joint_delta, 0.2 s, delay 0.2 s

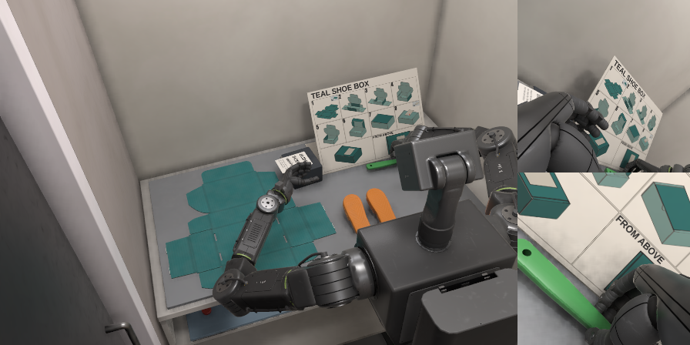R joints 90 36 -122 62 77 -28 44, 691 -287 30, 3 0 -100, 100 0 3, 14, tips 13 26 104, 18 53 105, 4 53 104, -10 52 102, -23 50 92. L joints 37 43 -46 95 131 -17 14, 582 76 184, 0 -100 0, -100 0 0, 54, tips 13 -6 104, 18 -72 105, 3 -72 105, -11 -73 102, -23 -74 91. Torso joints 729. Base. Camera -482 440 1203, 73 -13 -67, -26 -96 -9

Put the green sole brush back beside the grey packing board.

R491495501490498505500486t502523491i499486495m500494497r500497499 L500500500500500500500499t500500500i500499500m500500500r500499500l500500501 B500500500
